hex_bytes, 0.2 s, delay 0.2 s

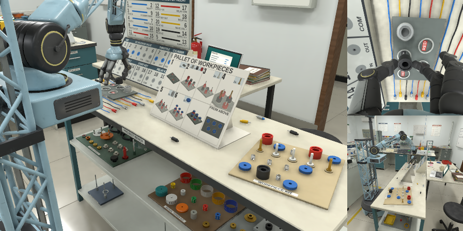R -305 488 1619, 0 100 -1, -77 -1 -64, 34, tips 0 -29 175, 30 95 176, 0 28 177, -30 95 176. Base. Camera 566, 0 41 91, 100 1 0

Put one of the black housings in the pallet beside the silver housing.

7FB7FC810800800800E02800800800800800800800800800800800800800800800
